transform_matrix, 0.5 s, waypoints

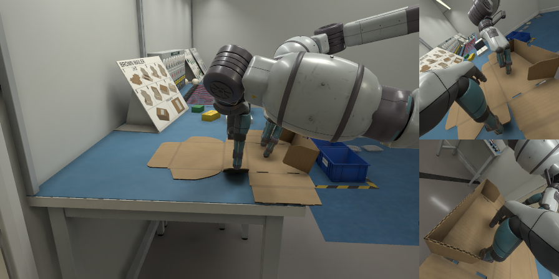R 752 -17 23, 25 0 -97, 2 100 0, 45, tips 21 13 153, 21 103 155, 9 54 93. L 846 127 68, -1 -12 -99, 1 99 -12, 85, tips 21 14 152, 22 -130 153, 8 -54 93. Base. Camera 870 829 332, 6 -94 -32, -100 -7 0
right matrix: -0.969 0.016 0.246 0.752 0.016 1.000 -0.002 -0.017 -0.246 0.002 -0.969 0.023; gripper: 0.045; thumb: 0.021 0.013 0.153; index: 0.021 0.103 0.155; middle: 0.009 0.054 0.093
left matrix: -1.000 0.006 -0.007 0.846 0.007 0.993 -0.122 0.127 0.006 -0.122 -0.993 0.068; gripper: 0.085; thumb: 0.021 0.014 0.152; index: 0.022 -0.130 0.153; middle: 0.008 -0.054 0.093
base: 0.000 0.000 0.000

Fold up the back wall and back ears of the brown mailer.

right matrix: -0.971 0.015 0.238 0.751 0.014 1.000 -0.004 -0.017 -0.238 0.000 -0.971 0.009; thumb: 0.025 0.015 0.154; index: 0.022 0.108 0.155
left matrix: -1.000 0.005 -0.005 0.845 0.006 0.990 -0.138 0.142 0.005 -0.138 -0.990 0.050; gripper: 0.071; thumb: 0.021 0.004 0.153; index: 0.021 -0.121 0.155; middle: 0.009 -0.054 0.093
